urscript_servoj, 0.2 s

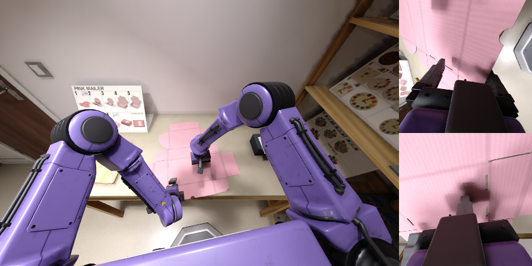R joints 119 -9 21 98 -26 -30 56, 454 -75 15, 0 0 -100, 0 -100 0, 0. L joints 111 -8 33 130 -121 -74 89, 348 70 13, 57 0 -82, -82 0 -57, 94. Torso joints 783. Base. Camera 125 -13 695, 63 -11 -77, -17 -99 0
servoj([2.0826, -0.1571, 0.3633, 1.7107, -0.4505, -0.5160, 0.9835]) # right
rq_move(255) # right
servoj([1.9301, -0.1330, 0.5700, 2.2686, -2.1159, -1.2905, 1.5535]) # left
rq_move(0) # left
set_torso([0.783])
set_base([0.000, 0.000, 0.0000])

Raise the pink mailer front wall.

servoj([2.0768, -0.1585, 0.3613, 1.7071, -0.4521, -0.5134, 0.9824]) # right
servoj([1.9543, -0.1233, 0.5813, 2.2840, -2.1057, -1.2826, 1.5417]) # left
set_base([0.000, 0.000, 0.0001])
